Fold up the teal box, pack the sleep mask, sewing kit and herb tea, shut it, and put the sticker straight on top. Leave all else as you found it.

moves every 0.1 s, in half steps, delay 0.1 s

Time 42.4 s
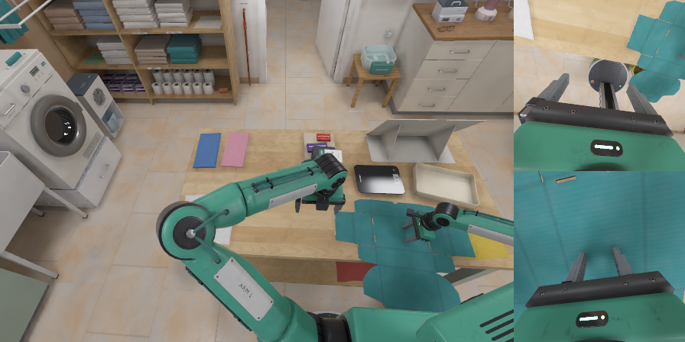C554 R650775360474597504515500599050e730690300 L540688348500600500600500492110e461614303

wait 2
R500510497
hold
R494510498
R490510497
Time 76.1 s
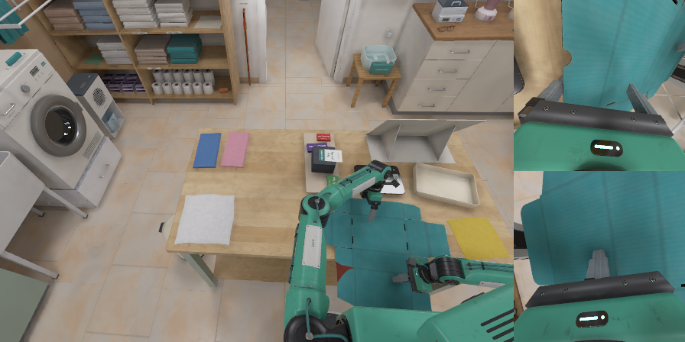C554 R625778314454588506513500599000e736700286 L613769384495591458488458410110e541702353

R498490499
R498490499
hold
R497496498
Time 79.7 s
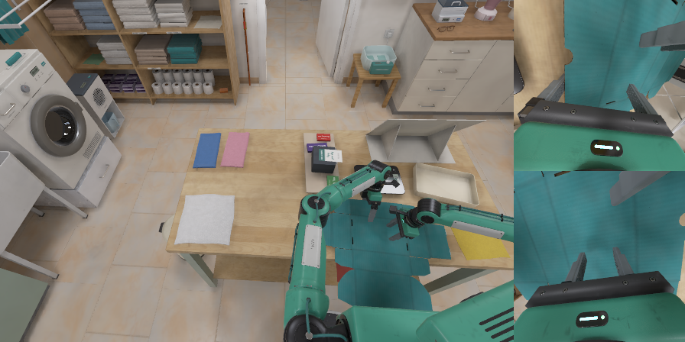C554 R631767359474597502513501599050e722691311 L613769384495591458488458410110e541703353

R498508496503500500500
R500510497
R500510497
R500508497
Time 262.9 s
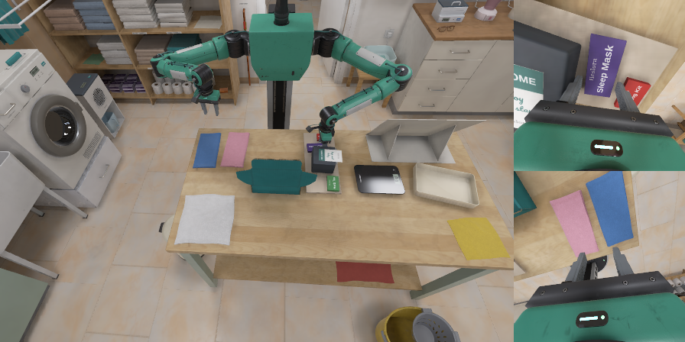C554 R437714497500600500402500522050e373684560 L578770485500600500499500600063e661690520

L502510501
L502504501e494496495
hold
hold
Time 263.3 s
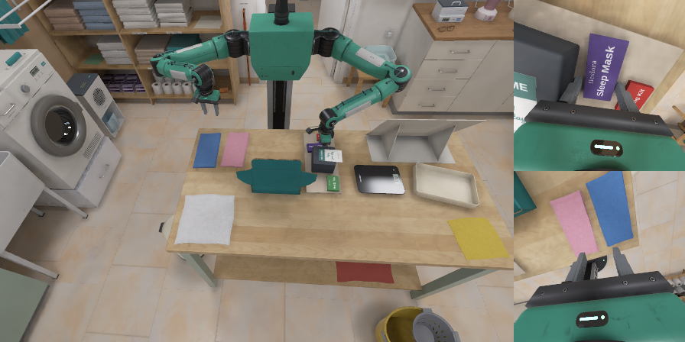C554 R437714497500600500402500522050e372683560 L578772485500600500499500600063e661690520

hold
L499498502500500500485
hold
hold
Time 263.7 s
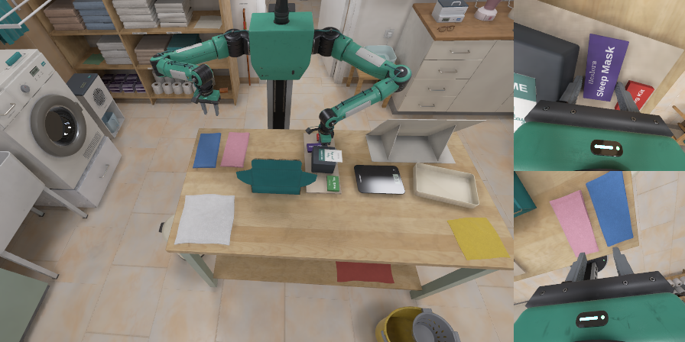C554 R437714497500600500402500522050e372683560 L578772485500600500499500600054e660690519

hold
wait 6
L500464503
L499432504
L495416504
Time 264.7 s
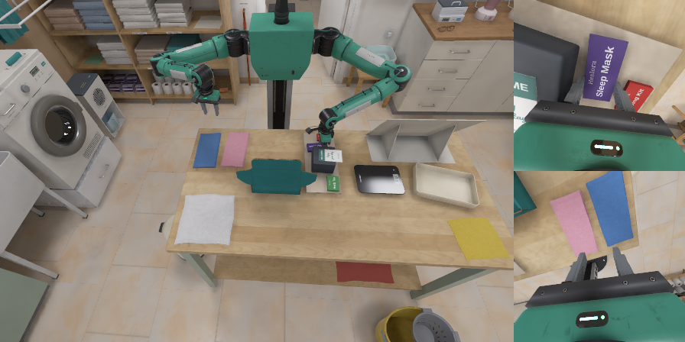C554 R437714497500600500402500522050e372683560 L578767485500600500499500600053e661688520

L486420502
L471430496
L455444490e469472465
L440464484500502500500
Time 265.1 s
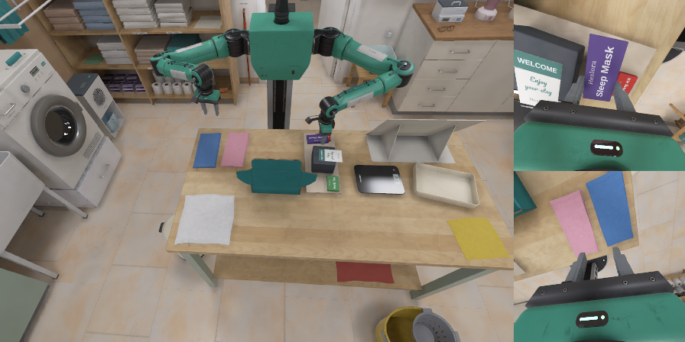C554 R437714497500600500402500522050e372684560 L574752485500600500499500600053e658682517

L429478478
L424486475500502500500
L423488474500504500500
L423488474
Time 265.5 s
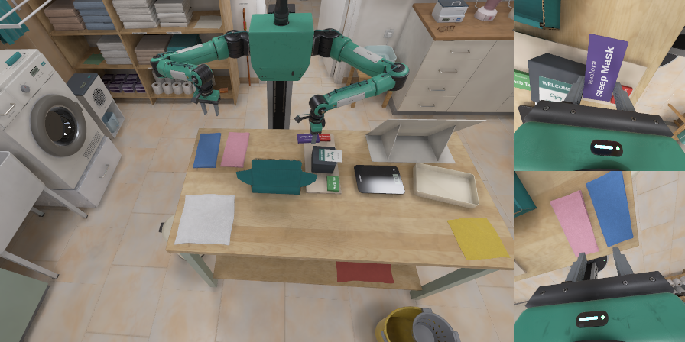C554 R436714497500600500402500522050e373684560 L558747479500600500501500600053e644681506

L424490475499502502500
L429494468499502502500e429498461
L433496459e427496464
L436500451499504502500
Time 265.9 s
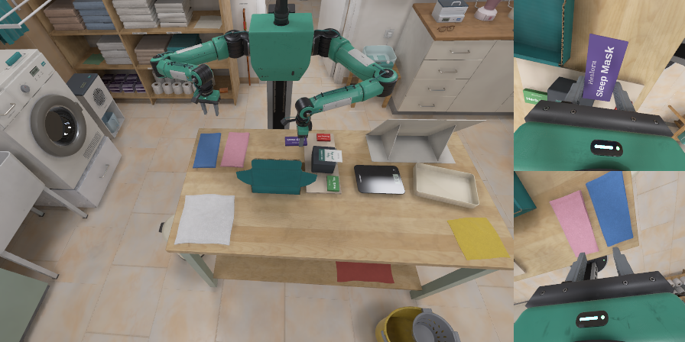C554 R436714497500600500402500522050e372683560 L542746473500600501503499600053e629680497

L440502446
L443500446
L443500446497502500500
L442502448498504499500
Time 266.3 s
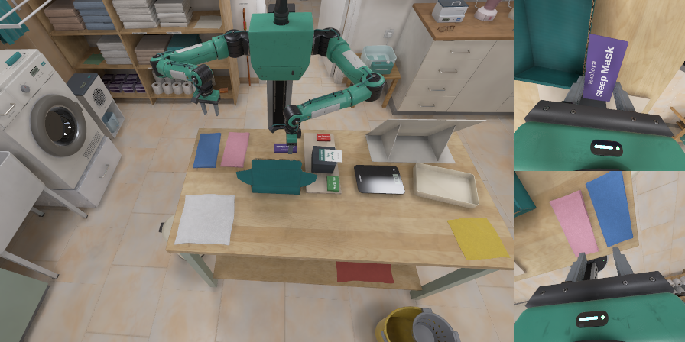C554 R436714497500600500402500522050e372684560 L529746461500600501504499600053e614682492

L440502446
L440504446499504502500
L443508446e420506491
L453528453
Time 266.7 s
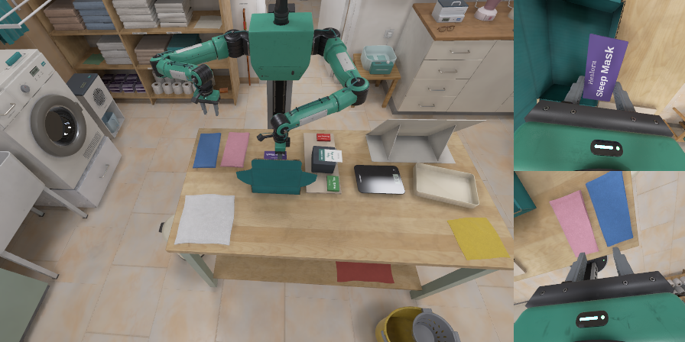C554 R436714497500600500402500522050e372683560 L515748449500600501507499600053e597683490

L463548463
L481568479
L496576492
L504580501
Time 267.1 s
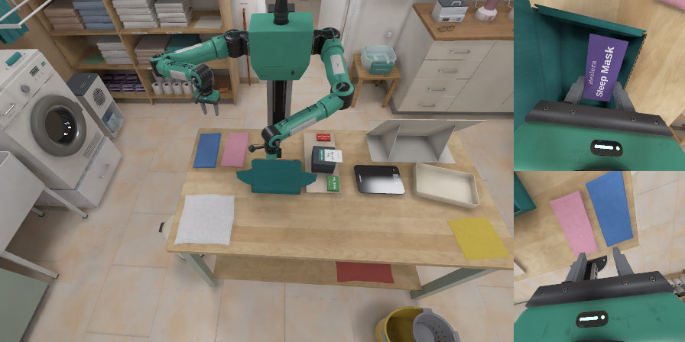C554 R436714497500600500402500522050e372683560 L508759442500600501507499600053e588691490

L505576504e486538505
L505552504
L503526502
hold
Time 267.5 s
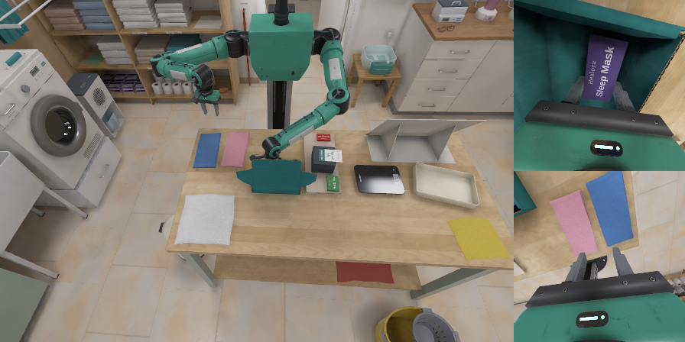C554 R436714497500600500402500522050e373684560 L509773442500600500507500600053e586696490

L502502504
hold
hold
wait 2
L503496502
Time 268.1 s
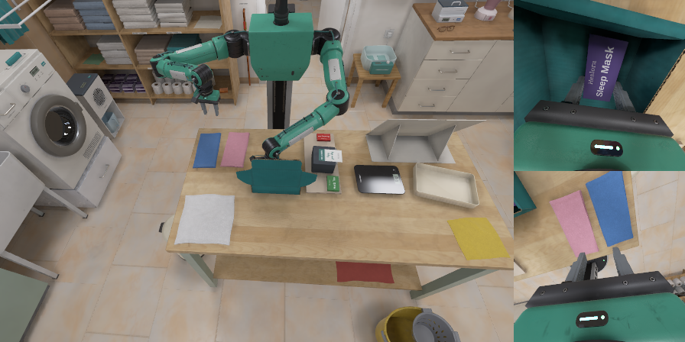C554 R436714497500600500402500522050e372684560 L509774443500600500507500600053e586697491

hold
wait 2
L502500501
L503502502
L503504502
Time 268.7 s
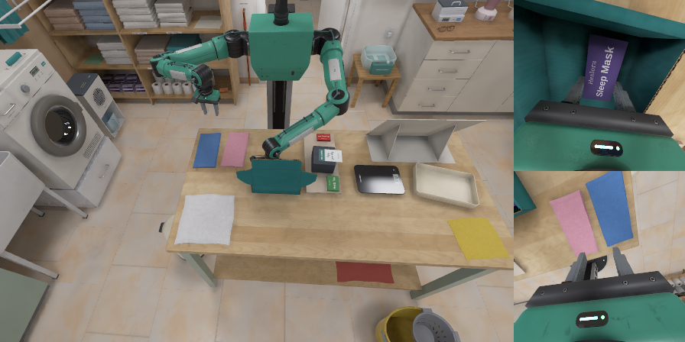C554 R436714497500600500402500522050e373684560 L509774443500600500507500600053e586697491

L503504502
L502504504
L503504502
L502504501
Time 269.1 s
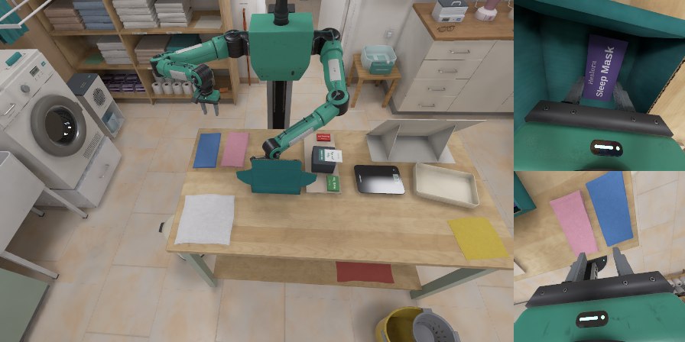C554 R436714497500600500402500522050e373684560 L509775443500600500507500600053e586698491

L503498502
hold
L502498501
hold
